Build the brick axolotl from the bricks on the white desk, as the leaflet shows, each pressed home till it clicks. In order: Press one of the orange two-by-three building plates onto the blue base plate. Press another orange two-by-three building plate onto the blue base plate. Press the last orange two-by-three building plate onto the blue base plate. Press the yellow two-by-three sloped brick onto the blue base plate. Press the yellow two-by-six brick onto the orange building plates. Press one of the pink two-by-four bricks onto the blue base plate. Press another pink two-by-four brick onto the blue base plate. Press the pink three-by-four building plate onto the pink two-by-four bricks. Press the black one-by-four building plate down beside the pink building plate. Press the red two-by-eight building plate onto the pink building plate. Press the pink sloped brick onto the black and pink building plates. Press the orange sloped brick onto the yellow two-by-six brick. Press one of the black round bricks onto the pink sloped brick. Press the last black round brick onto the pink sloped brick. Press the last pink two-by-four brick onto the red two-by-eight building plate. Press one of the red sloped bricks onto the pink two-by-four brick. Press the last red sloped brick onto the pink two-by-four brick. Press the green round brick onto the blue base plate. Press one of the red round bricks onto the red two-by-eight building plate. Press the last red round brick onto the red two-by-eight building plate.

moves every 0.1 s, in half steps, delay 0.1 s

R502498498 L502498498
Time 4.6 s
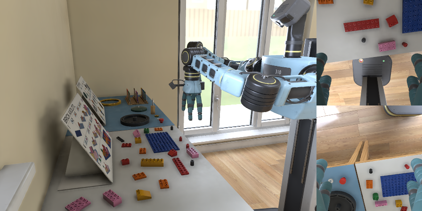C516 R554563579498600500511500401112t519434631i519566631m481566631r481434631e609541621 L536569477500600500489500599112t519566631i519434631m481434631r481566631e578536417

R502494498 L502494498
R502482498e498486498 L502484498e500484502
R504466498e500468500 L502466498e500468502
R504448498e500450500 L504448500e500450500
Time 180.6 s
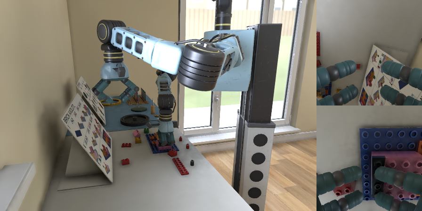C516 R510620506502600500478500598013t519484609i519514606m481514606r481484609e515544579 L471547430499600500409500458028t519522609i519478609m481478609r481522609e529513386

R502518498
R502502498i500504507m500504507
R504488500i500505508m500505508
R502480500i500505508m500505508
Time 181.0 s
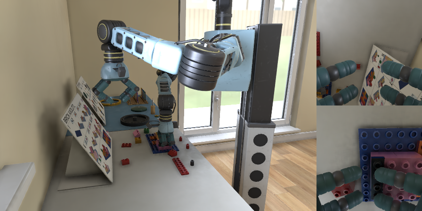C516 R510619506502600500478500598014t519484609i519514606m481514606r481484609e514544579 L471547430500600500409500458028t519522609i519478609m481478609r481522609e528513386

R502480502i500505506m500505506
R502480504m500503504
R502482504t500494500i500505498m500504498r500494499
R502482502t500491500i500506497m500506497r500491500
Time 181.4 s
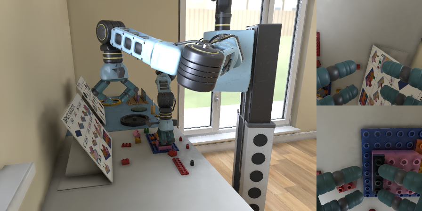C516 R510616506502600500478501597019t519484609i519519613m481519613r481484609e514543580 L470547430500600500409500458028t519522609i519478609m481478609r481522609e529513386

R500482500
R502486500
Ri500501499
R502496502
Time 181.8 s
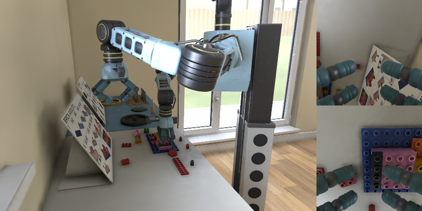C516 R510614506502600500478500598033t519475609i519525610m481524610r481476609e514542580 L470547430500600500409500458028t519522609i519478609m481478609r481522609e529513386

hold
hold
hold
R499480508 L505478507498504500500
R498458520500502500500 L510464519498510500500
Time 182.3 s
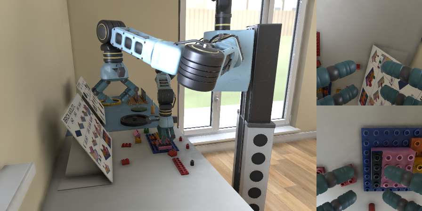C516 R510613506502600500478500598033t519475609i519524609m481525610r481476609e513541580 L470546430500600500409500458028t519522609i519478609m481478609r481522609e528513386

R491436543500510500500 L519484544500530500500
R485426566500518500500 L528522567500552500500
R478418589500526500500 L531558577500574500500
R474416606502534500500 L531578575500588500500e487520510
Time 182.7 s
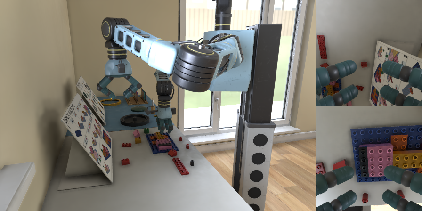C516 R508601515501600499486501599033t519475609i519524609m481525610r481476609e514536590 L474547439499600500402499482028t519522609i519478609m481478609r481522609e525515388

R473416618502542498500 L530588569500594500500
R474418624502546498500 L529588561502598500500
R472422628502550498500 L528586555502598500500
R470422628502552500500 L528582549502598500500
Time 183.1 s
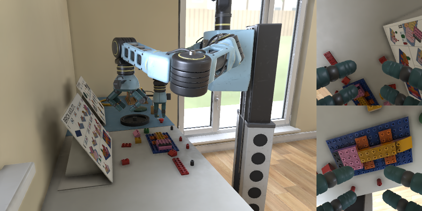C516 R503588534502600499511501599033t519475609i519524609m481525610r481476609e522527608 L478562449500600500407500536028t519522609i519478609m481478609r481522609e523519390

R468422630502556500500 L525578545502598502500
R470422630502556500500 L525576541500598502500
R471422632502558498500 L526576537500598502500
R472422630502556498500 L528574535500600500500
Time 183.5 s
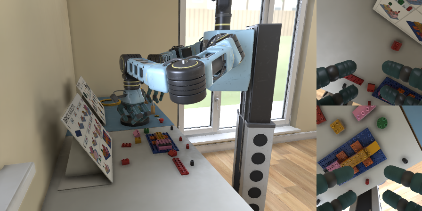C516 R497575556501600498541501591033t519475609i519524609m481525610r481476609e536519622 L481575456500600500441500581028t519522609i519478609m481478609r481522609e521524392

R470420628502556498500 L532574533502600500500
R470418626502554500500 L536574532502600500500
R470414626502550500500 L542572531502598502500
R472414624502546500500 L548568529500598502500
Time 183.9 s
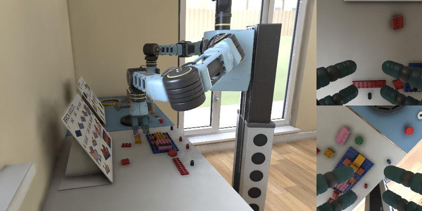C516 R492562577501600498567501574033t519475609i519524609m481525610r481476609e548512629 L486588462500600501495499600028t519522609i519478609m481478609r481522609e520529394

R473422616502538498500 L555564524500598502500
R475432601502532500500 L565562519500598500500
R479446581502522500500 L578556515502598500500e506508499
R485460562502516500500 L588548512502598500500e510508497
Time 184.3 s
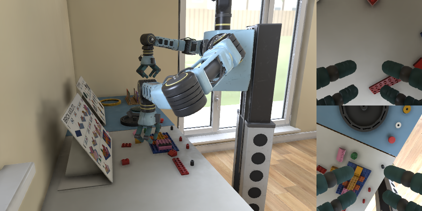C516 R487550594501600498580501560033t519475609i519525609m481525610r481476609e553509630 L496599466500600500549500587028t519522609i519478609m481478609r481522609e521532395

R492476537 L601538507502598500500
L611534502500598500500
L615534499500590500500
L609540500500578500500
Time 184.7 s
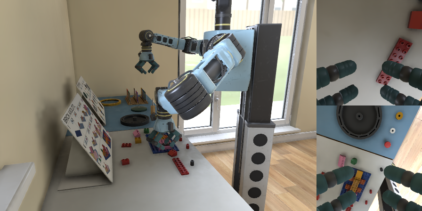C516 R486547599501600498582500557033t519475609i519525609m481525610r481476609e554509630 L513605468500600500588500547028t519522609i519478609m481478609r481522609e524534394

L585544500502554498500
L557544502502532498500
L530530501
L514516498
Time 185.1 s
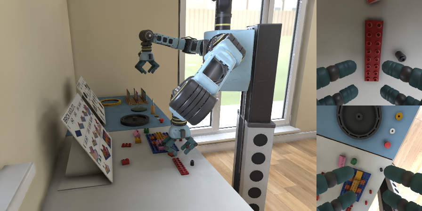C516 R486547599501600498582500557033t519475609i519525609m481525610r481476609e554509630 L524612468501600501597499524028t519522609i519478609m481478609r481522609e526537394

R502498500
L502500500500500500500
hold
L500500500
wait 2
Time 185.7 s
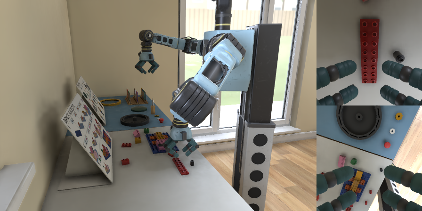C516 R486547599501600498582500557033t519475609i519525609m481525610r481476609e554509630 L525613468501600501597499524028t519522609i519478609m481478609r481522609e526537394

R502498496
hold
hold
hold
hold
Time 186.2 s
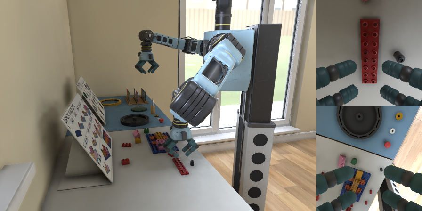C516 R486547599501600498582500557033t519475609i519525609m481525610r481476609e553509630 L525613468501600501597499524028t519522609i519478609m481478609r481522609e526537394

L504514498
L506530495
L507544495
L506550495
L504548496
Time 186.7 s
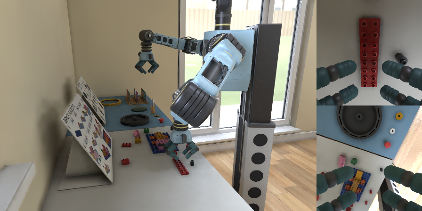C516 R486547599501600498582500557033t519475609i519525609m481525610r481476609e553509630 L525618468501600501597499524028t519522609i519478609m481478609r481522609e527539395

L504542496500500502500
L502530498
L502520500t500495500i500505500m500505500r500495500
L500512502
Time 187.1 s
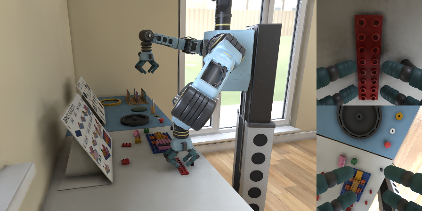C516 R486547599501600498582500557033t519475609i519525609m481525610r481476609e553509630 L525624467500600500597500524028t519522609i519478609m481478609r481522609e527542396

L502508502i500505500m500505500r500495500
L502506500t500495500i500505500m500505500r500495500
L502504500i500505500m500505500r500495500
Lt500499500i500501500m500501500r500499500
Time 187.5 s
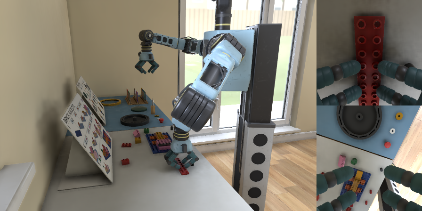C516 R486547599501600498582500557033t519475609i519525609m481525610r481476609e553509630 L525626468500600500597500524016t519516609i519483609m481484609r481516609e527542397

Lt500499498i500504497m500504497r500496497
L502500498
L502494498
L502486498
L502476500t500498499m500504498r500496498
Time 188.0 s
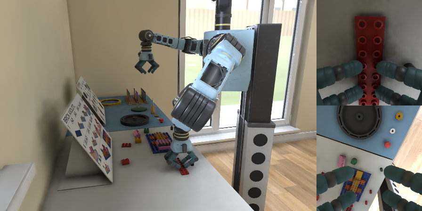C516 R486547599501600498582500557033t519475609i519525609m481525610r481476609e553509630 L525625468500600501597500524015t519516608i519485608m481485608r481515608e527542396

L504470500t500497499i500504498m500505498
L504468500m500505497r500495497
L502470500i500505497m500506496r500494496
L500472500t500496498i500506497r500493496
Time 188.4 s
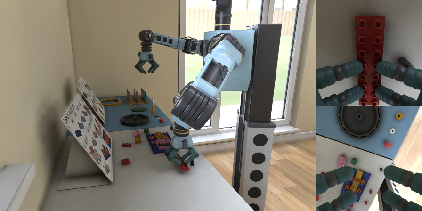C516 R486547599501600498582500557033t519475609i519525609m481525610r481476609e553509630 L526620468500600501597500524014t519515608i519485608m481485608r481515608e527540395

Li500507496m500507496
L502490498t500495497m500508495r500492495
Li500508495
Lt500494496m500509494r500491494
